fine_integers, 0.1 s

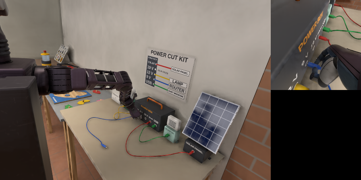R 368 -624 33, 41 -40 -82, -90 -30 -31, 1, tips 14 29 90, 15 48 92, 6 38 53, -9 36 47, -19 35 43. Base. Camera -529 -227 639, 86 -34 -37, -34 -94 8
36772,-62378,3273,23096,-18154,9207,68,1370,2941,8994,1534,4763,9186,556,3776,5273,-873,3621,4736,-1870,3471,4280,0,0,0

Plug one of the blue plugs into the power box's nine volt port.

37239,-63082,3329,23093,-18143,9222,0,1808,5033,7588,2039,2631,7532,555,3733,5314,-880,3633,4725,-1771,3416,4307,1,-5,-1
